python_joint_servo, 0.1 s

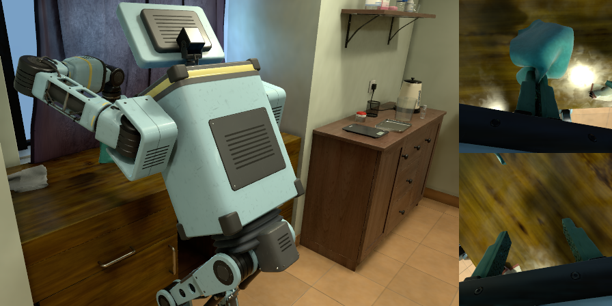R joints 129 46 -103 120 85 -51 13, 488 -92 904, 24 46 -85, 89 -45 0, 70. L joints 146 28 -105 107 102 -77 62, 495 85 983, 17 -4 -98, -25 -97 0, 4. Torso joints 365. Base. Camera -731 745 1399, 63 -69 -36, -73 -69 4
right.servo_j([2.244, 0.802, -1.790, 2.095, 1.482, -0.887, 0.225])
right.gripper.move(0.070)
left.servo_j([2.546, 0.483, -1.830, 1.868, 1.781, -1.340, 1.079])
left.gripper.move(0.004)
torso.move(0.365)
base.move(0.000, 0.000, 0.000)

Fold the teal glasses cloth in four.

right.servo_j([2.163, 0.821, -1.765, 2.057, 1.508, -0.753, 0.062])
left.servo_j([2.555, 0.482, -1.822, 1.866, 1.783, -1.347, 1.080])
left.gripper.move(0.000)
